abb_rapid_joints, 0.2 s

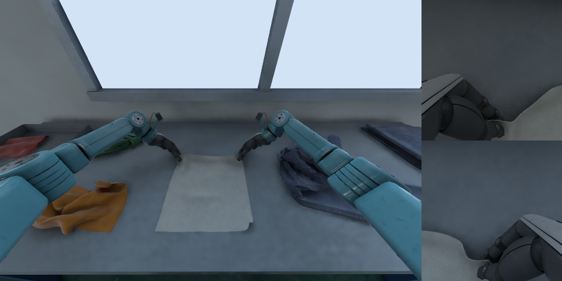R joints 79 22 -56 46 94 -83 40, 607 -121 27, -58 67 -46, 68 10 -72, 0, tips 15 38 125, 22 51 126, 4 47 126. L joints 85 27 -75 50 110 -76 40, 604 131 28, -57 -67 -47, -69 9 72, 0, tips 14 -41 125, 22 -51 126, 5 -50 125. Torso joints 204. Base. Head 0 40. Camera 198 0 467, 77 0 -64, 0 -100 0
T_ROB_R: MoveAbsJ [78.7,21.9,-56.2,45.7,93.5,-83.5,39.9], vmax, fine, tool0;
T_ROB_R: g_MoveTo 0.0;
T_ROB_R: Set_thumb [15.2,38.4,125.2];
T_ROB_R: Set_index [21.8,51.2,125.9];
T_ROB_R: Set_middle [4.3,47.3,125.8];
T_ROB_L: MoveAbsJ [84.7,27.5,-74.9,49.6,109.6,-75.7,39.9], vmax, fine, tool0;
T_ROB_L: g_MoveTo 0.0;
T_ROB_L: Set_thumb [13.7,-41.3,124.9];
T_ROB_L: Set_index [21.5,-51.0,125.9];
T_ROB_L: Set_middle [5.2,-50.5,125.3];
Set_torso [204.4];
Set_base [0.0,0.0,0.0];
Set_head [0.0,40.0];

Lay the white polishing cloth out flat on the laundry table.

T_ROB_R: MoveAbsJ [80.2,19.6,-56.7,40.0,93.9,-86.2,38.9], vmax, fine, tool0;
T_ROB_R: g_MoveTo 0.5;
T_ROB_R: Set_thumb [17.7,65.9,112.7];
T_ROB_R: Set_index [19.2,33.0,118.0];
T_ROB_R: Set_middle [4.7,39.5,120.6];
T_ROB_L: MoveAbsJ [85.6,23.5,-75.2,41.5,110.4,-80.2,38.0], vmax, fine, tool0;
T_ROB_L: Set_thumb [18.3,-67.6,112.5];
T_ROB_L: Set_index [19.1,-32.6,117.4];
T_ROB_L: Set_middle [4.6,-43.6,120.8];
Set_base [0.1,0.0,0.0];
